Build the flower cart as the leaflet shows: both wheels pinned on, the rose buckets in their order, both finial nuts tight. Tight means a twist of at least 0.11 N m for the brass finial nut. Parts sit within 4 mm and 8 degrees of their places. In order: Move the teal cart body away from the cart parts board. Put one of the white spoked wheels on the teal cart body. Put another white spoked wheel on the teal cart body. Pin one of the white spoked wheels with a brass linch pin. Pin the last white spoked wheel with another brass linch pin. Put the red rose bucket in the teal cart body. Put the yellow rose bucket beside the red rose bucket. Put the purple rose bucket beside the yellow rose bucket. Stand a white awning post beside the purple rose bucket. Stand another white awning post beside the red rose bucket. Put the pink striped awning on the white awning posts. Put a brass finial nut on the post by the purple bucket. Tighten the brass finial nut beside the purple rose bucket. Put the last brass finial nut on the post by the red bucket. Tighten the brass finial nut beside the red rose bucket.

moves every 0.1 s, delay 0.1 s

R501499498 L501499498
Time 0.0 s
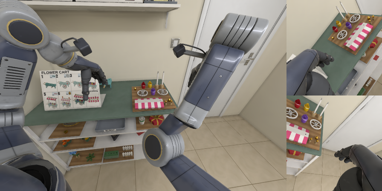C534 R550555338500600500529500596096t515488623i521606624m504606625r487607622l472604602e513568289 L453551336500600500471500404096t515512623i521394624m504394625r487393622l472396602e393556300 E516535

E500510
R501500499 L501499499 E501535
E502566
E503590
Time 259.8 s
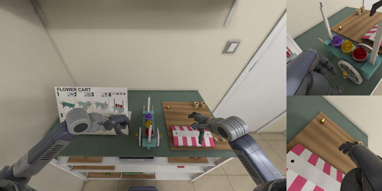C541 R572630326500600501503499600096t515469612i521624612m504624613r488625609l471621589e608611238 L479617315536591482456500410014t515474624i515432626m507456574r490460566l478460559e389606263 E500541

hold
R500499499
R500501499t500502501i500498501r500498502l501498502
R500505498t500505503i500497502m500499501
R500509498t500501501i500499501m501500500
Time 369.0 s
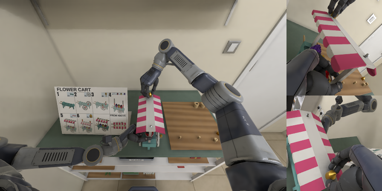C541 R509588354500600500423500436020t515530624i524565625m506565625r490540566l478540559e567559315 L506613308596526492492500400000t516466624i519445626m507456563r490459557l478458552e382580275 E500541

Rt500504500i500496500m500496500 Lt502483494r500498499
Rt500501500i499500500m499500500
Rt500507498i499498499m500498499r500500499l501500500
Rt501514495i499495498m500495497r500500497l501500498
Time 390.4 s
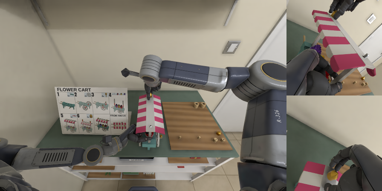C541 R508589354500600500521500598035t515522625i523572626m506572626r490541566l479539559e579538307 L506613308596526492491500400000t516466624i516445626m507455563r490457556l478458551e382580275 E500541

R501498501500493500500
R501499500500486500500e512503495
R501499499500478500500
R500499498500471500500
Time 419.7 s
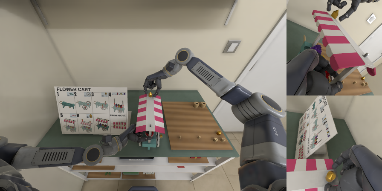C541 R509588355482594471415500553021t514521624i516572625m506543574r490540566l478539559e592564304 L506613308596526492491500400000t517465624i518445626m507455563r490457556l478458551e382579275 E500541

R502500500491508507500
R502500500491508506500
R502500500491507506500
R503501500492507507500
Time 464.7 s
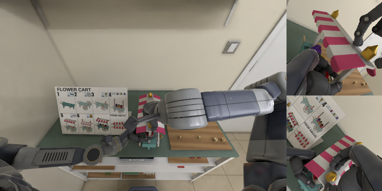C541 R506588308501600500462500593035t515522624i524571625m507572625r490540566l479539559e590545304 L506613308596526492491500400000t515466624i516445626m507455563r490457556l478458551e382580275 E500541

R500500499500468501500
R500500499500468501500e520531487
R501500499500468500500
R501500499500468500500
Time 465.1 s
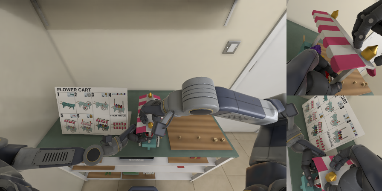C541 R506588308500600500423500564035t515522624i524571625m507572625r490540566l479539559e600559298 L506613308596526492491500400000t515466624i516445626m507455563r490457556l478458551e382580275 E500541

R500500499500468500500
R500500500501468500500
R500500499500468500500
R500500499500468500500
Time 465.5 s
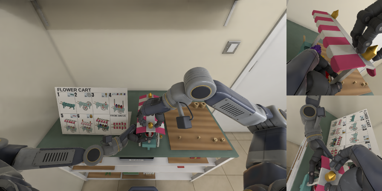C541 R506589308500600500402500521035t515522624i524571625m507572625r490540566l479539559e601570297 L506613308596526492491500400000t515466624i516445626m507455563r490457556l478458551e382581275 E500541

R500499499500468500500
R500499499500468500500e484505512
R500499499500469500500
R500499499501469500500
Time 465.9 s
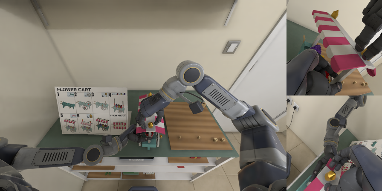C541 R506588308500600500402500478035t515522624i524571625m507572625r490540566l479539559e595575301 L506613308596526492491500400000t515466624i516445626m507455563r490457556l478458551e382580275 E500541

R500500499501468500500
R500500499500468499500e479492513
R500500499500469499500e486478511
R501500499500473500500e492473508
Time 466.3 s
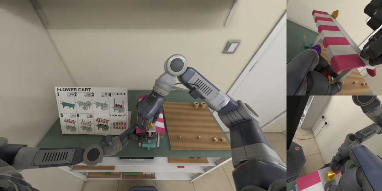C541 R506588308500600500428500430035t515522624i524571625m507572625r490540566l479539559e586575307 L506613308596526492491500400000t515466624i516445626m507455563r490457556l478458551e382580275 E500541

R501500499500480500500e492478506
R500500500500488500500e496485503
R500501499
Re503495499
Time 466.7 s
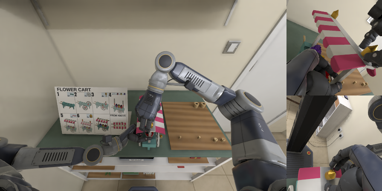C541 R506588308500600500449500414035t515522624i524571625m507572625r490540566l479539559e583564310 L506613308596526492491500400000t515466624i516445626m507455563r490457556l478458551e382580275 E500541

hold
hold
Rt500501500i500499500m500498500
R501499498t500505500i500496500m500495500 Lt502482494i503516494
Rm500495500
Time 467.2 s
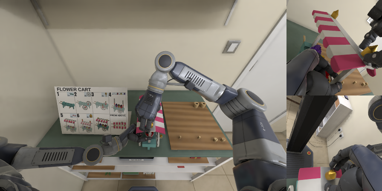C541 R506588308500600500449500414034t515522624i524571625m507572625r490540566l479539559e584563309 L506613308596526492491500400000t515466624i516445626m507455563r490457556l478458551e382580275 E500541

Rt500504500i500496500m500495500
Rt500504500i500496500m500495500
Rt500504500i500496500m500495500
Rt500504500i500496500m500495500
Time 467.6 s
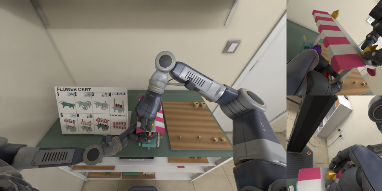C541 R507588308500600500449500414022t515528624i524566625m507565625r490540566l479539559e584563309 L506613308596526492491500400000t516465624i518445626m507455563r490457556l478458551e382580275 E500541

Rt500504500i500496500m500495500
Rt500499500i500496500m500494500
Ri500495500m500494500
Rt500503499i500499500m500499499
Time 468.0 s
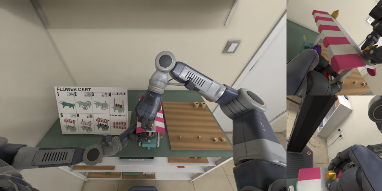C541 R507588308500600500449500414016t515529625i524561625m507559626r490540566l479539559e584563309 L506613308596526492491500400000t516465624i518445626m507455563r490457556l478458551e382580275 E500541

Rt501509498i500499499m500499498r500500499l500500499
R501500499500501500500t501514497i499498499m499498498r500500497l500500497
R500500499500504500500t501513497i499496499m499496498l501500497
R500500498500508500500i499495498m500495498r500500497
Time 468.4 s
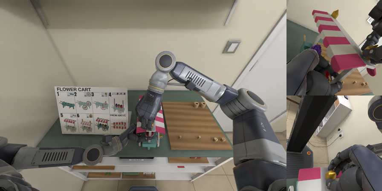C541 R507588308500600500447500415013t515532624i524561625m506559625r490540564l479539557e584563309 L506613308596526492491500400000t516465624i518445626m507455563r490457556l478458551e382580275 E500541

R500500498500513500500i499493498r500500497l501501497
R501500499501517500500i499494498m500495498
R501500499501518500500r500500497e517498491
R500500499500519501500r500501497l500500498
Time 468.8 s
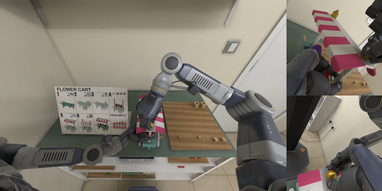C541 R507588308501600500430501428012t515532624i524561625m506558625r490540561l479540554e588563307 L506613308596526492491500400000t516465624i518445626m507455563r490457556l478458551e382580275 E500541

R500499499500519501500 Lt502483494
R501499499500519500500
R501500499500518500500r500501498l500501499e514495490
R500500499500518500500
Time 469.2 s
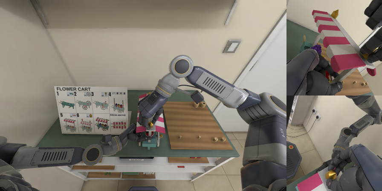C541 R507587308501600500415501448012t514532624i524561625m506558625r490541558l479540553e595562303 L506612308596526492491500400000t516466624i518445626m507455563r490457556l478458551e382579276 E500541

R500500499500519500500
R500500499500519500500t502511497r500501499l500501499
R500500499501518501500e512492489
R500500499501518501500
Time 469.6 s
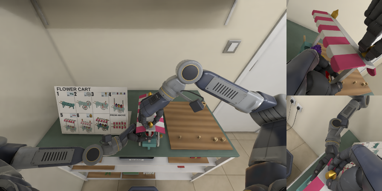C541 R506587308501600500402501478012t514532624i524561625m506558625r490542557l478541551e601560298 L506612308596526492491500400000t516465624i518445626m507455563r490457556l478458551e382579275 E500541

R500500499500519500500
R500500499500519500500 Lt503482494
R500500499500518500500e509486490
R500499499500518500500
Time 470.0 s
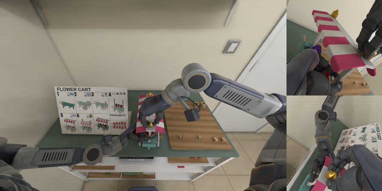C541 R506588308500600500400500506012t514532624i524561625m506558625r490542556l478541551e605555294 L506613308596526492492500400000t516465624i518445626m507455563r490457556l478458551e382580275 E500541

R500499499500519500500
R500500499500519500500e503491495
R500500499501518500500e500497499
R500500499501518500500e498501503
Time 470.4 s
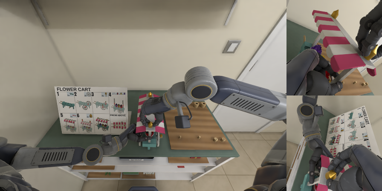C541 R507588308501600500406501534012t514532624i524561625m506558625r490542556l478541551e607549290 L506612308596526492492500400000t517465624i518445626m507455563r490457556l478458551e382579275 E500541

R500500499500519500500e497500505
R500500499500519500500e495501507
R500500499500519500500t503511497m500497499r499501499e493501508
R500500499500519500500
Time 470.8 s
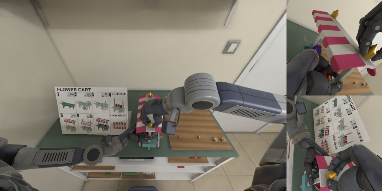C541 R507588308500600500420500559012t514532624i524561625m506558625r490542556l478541551e606549292 L506613308596526492492500400000t517465624i518445626m507455563r490457556l478458551e382580275 E500541

R500500499500518500500e489496510
R500500499500518500500e487498513
R500500500501519500500
R501500499501519499500e483491511
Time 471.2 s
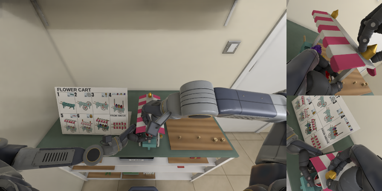C541 R507589308500600500439500580012t515532624i524561625m506558625r489543556l478542551e602548296 L506613308596526492492500400000t517465624i518445626m507455563r490457556l478458551e382581275 E500541

R500500499500519499500e480497514
R500500499500519500500
R500500499500519500500
R501500499500518499500
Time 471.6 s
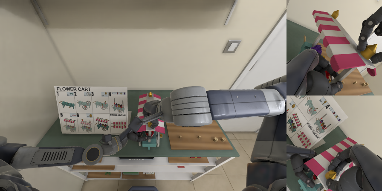C541 R507587308500600500465500594012t515532624i524561625m506558625r489543556l478542551e594543300 L506612308596526492492500400000t517465624i518445626m507455563r490457556l478458551e382579276 E500541

R500499499500515499500e482494510
R500499499500511500500
hold
hold
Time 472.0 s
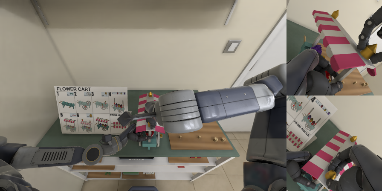C541 R507587308500600500484500599012t515532624i524561625m506558625r489543556l478542551e587539304 L506612308596526492492500400000t517465624i518445626m507455563r490457556l478458551e382579276 E500541

hold
Rt502506498i499497499m500498499
Rt499500500i500499500m500499500
R500500499500501500500t500499500i500502500m500502500
Rt500498500i500503500m500503500
Rt501497500i500504500m500505500
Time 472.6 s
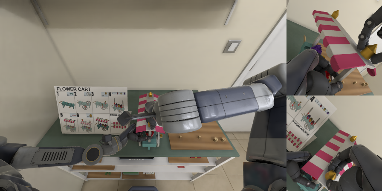C541 R507587308500600500484500599014t514530624i524561625m506558625r489543556l478542551e586539304 L506612308596526492492500400000t517465624i518445626m507455563r490457556l478458551e382579276 E500541

Rt501493500i500508500m500511500r500499502l500499502
Rt501490500i500508500m500511500r501497503l501497503
Rt500494500r500499505l501498505 Lt503483494i501517493
Rt500498500r500499503
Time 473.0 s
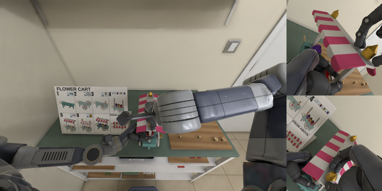C541 R507587308500600500485500599030t515523624i524569625m506569625r490542558l478540553e586539304 L506612308596526492491500400000t517465624i518445626m507455563r490457556l478458551e382579276 E500541

Rr500501505l500500502
R501499499l500500502
R500498499
R500498499500496500500r500500502l500500502
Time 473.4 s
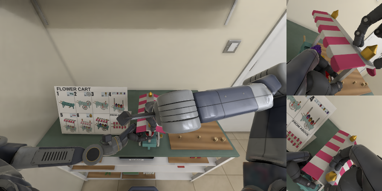C541 R507587308500600500485500599035t515521624i524571625m506572625r490541563l479539556e586539304 L506612308596526492491500400000t516465624i516445626m507455563r490457556l478458551e382579276 E500541

R501499499500489500500l500500502
R501500499500482500500r500499501
R501500499500474500500r500499501
R501499499500470500500e528530489
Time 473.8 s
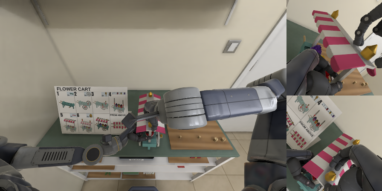C541 R507587308500600500469500595035t515521624i524572625m506572625r490541565l478539559e591543303 L506612308596526492491500400000t516465624i516445626m507455563r490457556l478458551e382579276 E500541

R501499499500469500500
R500500499500468500500
R500500499500468500500
R500500499500468500500
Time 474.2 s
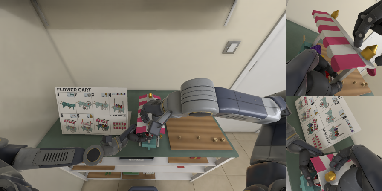C541 R507588308501600500429501571035t515521624i524572625m506572625r490540566l478539559e601558298 L506613308596526492491500400000t516465624i516445626m507455563r490457556l478458551e382580275 E500541

R500500499500468500500e503524497
R501499499500468500500
R501499499500468500500
R500499499500468500500
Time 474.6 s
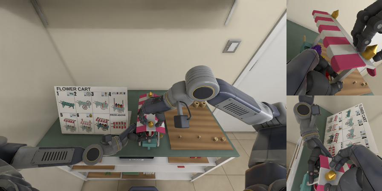C541 R507587308501600500404501529035t515521624i524572625m506572625r490540566l478539559e602567297 L506612308596526492491500400000t517465624i516445626m507455563r490457556l478458551e382579276 E500541

R500500499500468500500e487511508
R500500499500468500500
R500500499500468500500
R500500499500468500500
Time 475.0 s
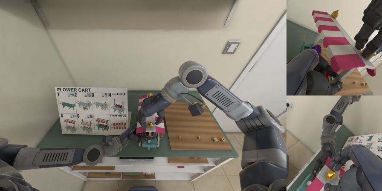C541 R507588308500600500402500481035t515521624i524572625m506572625r490540566l478539559e596575300 L506614308596526492491500400000t516465624i516445626m507455563r490457556l478458551e382581275 E500541

R500500499500469500500e479498514
R500500499500469500500
R500499499501468500500e484482512
R500499498501472500500e490472509
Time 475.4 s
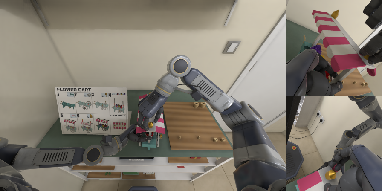C541 R507588308500600499422500437035t515521624i524572625m506572625r490540566l478539559e587575306 L506613308596526492491500400000t517465624i516445626m507455563r490457556l478458551e382580275 E500541

R501500498500479500500e493476506
R501500499500487500500e494484504
R500500500500494500500e499489501
R500501499 Lt502483494
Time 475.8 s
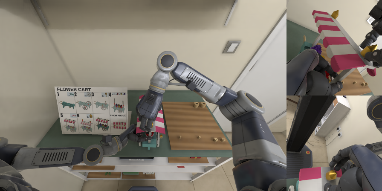C541 R507587308500600500447500415035t515521624i524572625m506572625r490540566l478539559e584565309 L506613308596526492492500400000t517465624i516445626m507455563r490457556l478458551e382580275 E500541

hold
hold
hold
R500500498t500506500i500496500m500495500
hold
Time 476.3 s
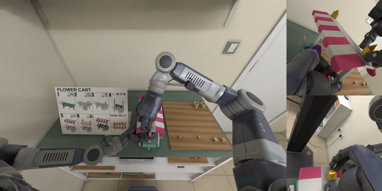C541 R507588308500600500449500414035t515521624i524572625m506572625r490540566l478539559e584564309 L506613308596526492491500400000t516465624i516445626m507455563r490457556l478458551e382580275 E500541

R500500498i500496500m500495500
Rt500505500i500495500m500495500
Rt500504500m500495500
Rt500504500i500495500m500495500
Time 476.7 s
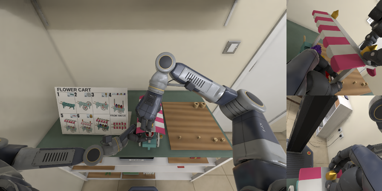C541 R507589308500600500449500414021t515529625i524565625m506565625r490540566l478539559e584564309 L506613308596526492491500400000t516465624i516445626m507455563r490457556l478458551e382580275 E500541

Rt500504500i500495500m500495500
Rt500500499i500495500m500495500
Ri500495500m500498500
Rt500504499i499499499
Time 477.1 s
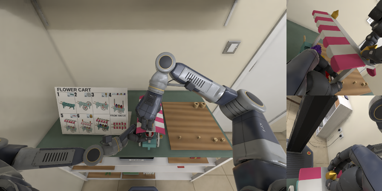C541 R507589308500600500449500414015t515530624i524560626m506560626r490540566l478539559e584564309 L506613308596526492491500400000t516465624i516445626m507455563r490457556l478458551e382580275 E500541

Rt501510498i499499499m500498498r500500499l501500499
Rt501514497i499497499m500496498r500500497l501500497
Rt501513497i499495499m500495498
R500500499500501500500i499494498r500500497
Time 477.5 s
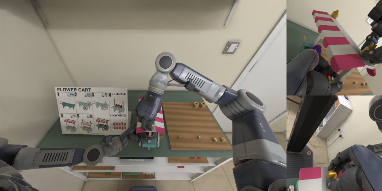C541 R507589308500600500449500414013t515532624i524561626m506560625r490540564l479539557e584564309 L506613308596526492491500400000t516465624i516445626m507455563r490457556l478458551e382580275 E500541

R500500499500504500500t501510497m499494498r500500497l501501498
R501500499500509500500l501501498
R501500499500514500500t501511497r500500497l500500498e512498494
R501499499501517500500m500495498l500500498
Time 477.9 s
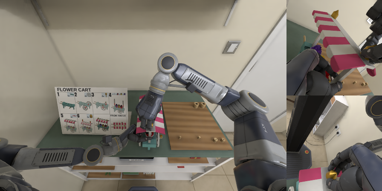C541 R507589308500600500443500418012t515532624i524560625m506559625r490540561l480540555e586564309 L506613308596526492491500400000t516465624i516445626m507455563r490457556l478458551e382580275 E500541

R501499499501518500500r500501497l500500498
R500499499500519500500 Lt501483494
R500500499500519500500e516497490
R500500499500519500500r499501498l500501499
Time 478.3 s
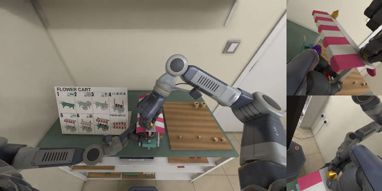C541 R507588308501600500420501440012t514532624i524560625m506559625r490541558l479540552e592563305 L506613308596526492491500400000t516465624i516445626m507455563r490457556l478458551e382580275 E500541

R500499499500519500500
R500500499500518501500
R500500498500518501500r500501499l500501499e513494489
R501500499501519500500
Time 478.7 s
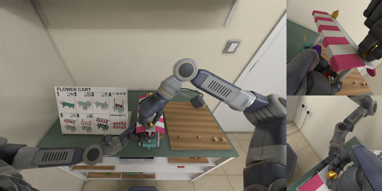C541 R507588308500600500407500464012t514532624i524560625m506559625r490542556l479541551e598561300 L506612308596526492491500400000t516465624i516445626m507455563r490457556l478458551e382580275 E500541

R500500499501519500500
R500500499500518500500
R500500499500518500500
R500500499500518500500e509486490
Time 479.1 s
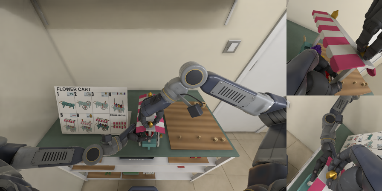C541 R507588308501600500400501493012t514532624i524560625m506559625r490543556l478542551e604557296 L506612308596526492491500400000t516465624i516445626m507455563r490457556l478458551e382579276 E500541

R500500499500519501500
R500500498501519500500
R500500499500518500500
R500500499500518500500e502491495
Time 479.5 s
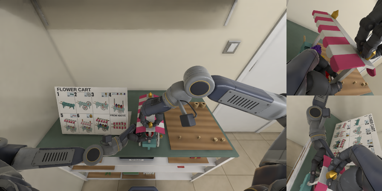C541 R507588308501600500402501521012t514532624i524560625m506559625r490543556l478542551e607551291 L506613308596526492491500400000t516465624i516445626m507455563r490457556l478458551e382580275 E500541

R500500499500519500500e500496499
R500499499500519500500e498500503
R500500499501518500500e496500505
R500500499501518500500e494501507
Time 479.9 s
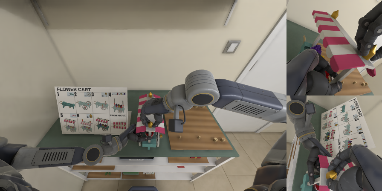C541 R507588308501600500412501548012t514532624i524560625m506559625r490543556l478542551e607549290 L506613308596526492491500400000t516465624i516445626m507455563r490457556l478458551e382580275 E500541

R500500499500519500500e492499508
R500500499500519500500
R500499499500519500500e488496510
R499500500500519500500
